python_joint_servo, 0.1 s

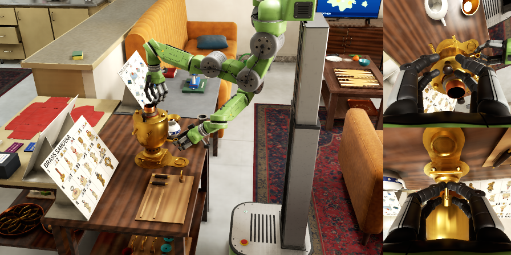R joints -62 2 28 52 102 82 152, 493 141 113, 79 -12 -61, 15 99 0, 0, tips 18 -8 145, 18 6 144, -18 15 147, -18 -17 147. L joints -18 21 69 14 46 -129 35, 613 37 299, -1 0 -100, -88 48 1, 29, tips 18 23 147, 18 -22 146, -18 -23 146, -18 23 146. Torso joints 821. Base. Camera 161 1730 1111, 14 -86 -49, -99 -15 -2
right.servo_j([-1.084, 0.035, 0.482, 0.904, 1.780, 1.433, 2.659])
right.gripper.move(0.000)
right.move_thumb(0.018, -0.008, 0.145)
right.move_index(0.018, 0.006, 0.144)
right.move_middle(-0.018, 0.015, 0.147)
right.move_ring(-0.018, -0.017, 0.147)
left.servo_j([-0.308, 0.366, 1.201, 0.237, 0.803, -2.251, 0.611])
left.gripper.move(0.029)
left.move_thumb(0.018, 0.023, 0.147)
left.move_index(0.018, -0.022, 0.146)
left.move_middle(-0.018, -0.023, 0.146)
left.move_ring(-0.018, 0.023, 0.146)
torso.move(0.821)
base.move(0.000, 0.000, 0.000)

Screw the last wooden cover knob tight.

right.servo_j([-1.088, 0.030, 0.486, 0.908, 1.779, 1.438, 2.657])
right.move_thumb(0.019, -0.005, 0.143)
right.move_index(0.018, 0.000, 0.141)
right.move_middle(-0.018, -0.002, 0.139)
right.move_ring(-0.018, 0.001, 0.139)
left.servo_j([-0.307, 0.407, 1.218, 0.123, 0.750, -2.167, 1.022])
left.gripper.move(0.030)
left.move_ring(-0.018, 0.024, 0.146)
